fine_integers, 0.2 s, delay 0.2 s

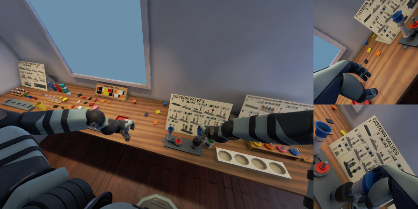R 517 -139 182, -1 -1 -100, 98 19 -1, 49, tips 13 9 105, 18 70 105, 3 70 105, -11 70 102. L 419 274 193, 0 1 -100, -100 8 0, 28, tips 13 -19 105, 20 -59 105, 5 -60 105, -8 -34 55. Base. Head 16 44. Camera 133 24 753, 69 20 -70, 28 -96 0
51661,-13915,18222,19972,24224,-186,4851,1264,919,10483,1758,7037,10546,309,7023,10522,-1095,6951,10239,41940,27445,19339,-21225,23092,41,2764,1254,-1911,10456,1977,-5895,10502,492,-5974,10507,-814,-3365,5513,0,0,0,2798,7666

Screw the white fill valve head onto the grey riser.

51815,-13961,18289,7511,30487,17,4808,1280,932,10487,1756,7015,10547,300,7015,10526,-1095,6974,10240,41944,27475,19310,-21233,23088,48,2755,1218,-1915,10458,1990,-5938,10502,495,-6037,10525,-816,-3373,5465,-4,15,0,2795,7666
